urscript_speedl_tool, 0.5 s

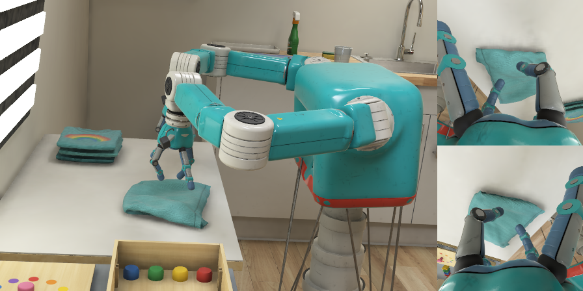R -81 477 1625, -7 100 -6, 96 5 -28, 33, tips 0 -23 124, 96 0 108, 0 23 123, -94 0 110. L -72 483 1399, -7 100 4, -85 -4 -52, 33, tips 0 23 123, 96 0 108, 0 -23 123, -96 0 109. Base. Camera 1343, 2 28 96, 100 -8 0

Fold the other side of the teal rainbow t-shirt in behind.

speedl(in_tool([0.070, 0.115, -0.020, 0.02, -0.05, 0.00]), a=5) # right
rq_move(187) # right
set_thumb([0.000, 0.000, 0.000]) # right
set_index([0.000, 0.000, 0.000]) # right
set_middle([0.000, 0.000, 0.000]) # right
set_ring([0.000, 0.000, 0.000]) # right
speedl(in_tool([0.082, -0.086, -0.022, -0.01, -0.07, 0.21]), a=5) # left
rq_move(187) # left
set_thumb([0.000, 0.000, 0.000]) # left
set_index([0.000, 0.000, 0.000]) # left
set_middle([0.000, 0.000, 0.000]) # left
set_ring([0.000, 0.000, 0.000]) # left
set_base([0.000, 0.000, 0.000])
